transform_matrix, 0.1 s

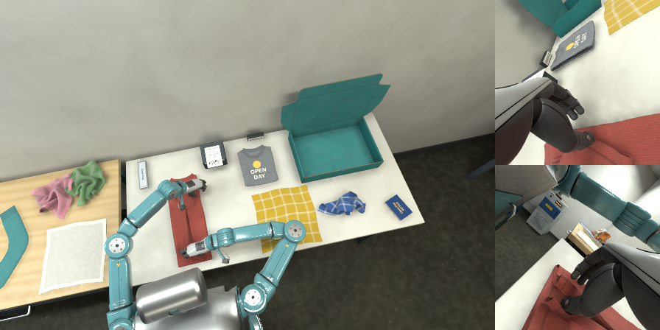R 392 -5 37, 1 40 -92, 2 92 40, 32, tips 15 23 124, 21 70 126, 4 71 125. L 680 -75 34, 0 1 -100, -50 86 1, 33, tips 15 -23 124, 21 -71 125, 4 -71 125. Base. Camera 153 -278 1344, 43 -4 -90, -21 -98 -5
right matrix: -1.000 0.021 0.005 0.392 0.021 0.918 0.397 -0.005 0.003 0.397 -0.918 0.037; gripper: 0.032; thumb: 0.015 0.023 0.124; index: 0.021 0.070 0.126; middle: 0.004 0.071 0.125
left matrix: -0.863 -0.505 0.000 0.680 -0.505 0.863 0.008 -0.075 -0.004 0.007 -1.000 0.034; gripper: 0.033; thumb: 0.015 -0.023 0.124; index: 0.021 -0.071 0.125; middle: 0.004 -0.071 0.125
base: 0.000 0.000 0.000

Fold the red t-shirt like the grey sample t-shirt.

right matrix: -0.999 0.047 0.011 0.395 0.047 0.931 0.361 -0.013 0.007 0.361 -0.932 0.042; gripper: 0.033; thumb: 0.015 0.022 0.124
left matrix: -0.845 -0.535 -0.006 0.679 -0.535 0.845 0.001 -0.076 0.004 0.004 -1.000 0.037; index: 0.021 -0.070 0.126
